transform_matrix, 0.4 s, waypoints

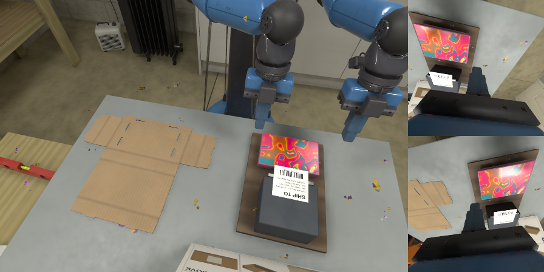R 448 83 921, 26 0 -97, -1 100 0, 0. L 443 281 924, 26 0 -97, -2 100 0, 0. Base. Camera 837 56 1385, -56 -16 -81, -24 97 -3
right matrix: -0.966 -0.013 0.259 0.448 -0.013 1.000 0.000 0.083 -0.259 -0.003 -0.966 0.921; gripper: 0.000
left matrix: -0.966 -0.016 0.259 0.443 -0.016 1.000 0.002 0.281 -0.259 -0.002 -0.966 0.924; gripper: 0.000
base: 0.000 0.000 0.000

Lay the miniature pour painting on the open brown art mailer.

right matrix: -0.966 -0.013 0.259 0.449 -0.013 1.000 0.001 0.083 -0.259 -0.003 -0.966 0.879
left matrix: -0.967 -0.016 0.256 0.443 -0.015 1.000 0.007 0.281 -0.256 0.003 -0.967 0.881
base: 0.000 0.000 -0.001
